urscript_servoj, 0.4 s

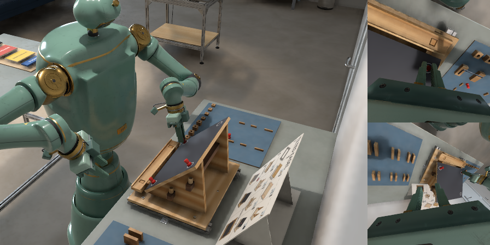R joints 44 90 -24 110 -90 96 -47, 393 -373 315, 20 52 -83, -67 69 27, 32. L joints 47 28 -60 129 95 -141 -36, 374 92 121, 28 -6 -96, -22 97 -12, 12. Torso joints 388. Base. Camera 995 -966 1037, -41 71 -56, 86 52 2
servoj([0.7595, 1.5661, -0.4259, 1.9238, -1.5641, 1.6757, -0.8248]) # right
rq_move(181) # right
servoj([0.8244, 0.4850, -1.0532, 2.2466, 1.6662, -2.4590, -0.6242]) # left
rq_move(227) # left
set_torso([0.388])
set_base([0.000, 0.000, 0.0000])

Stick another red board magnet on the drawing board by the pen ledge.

servoj([0.8239, 0.4841, -1.0532, 2.2453, 1.6650, -2.4587, -0.6254]) # left
rq_move(187) # left
set_base([0.000, 0.000, -0.0001])
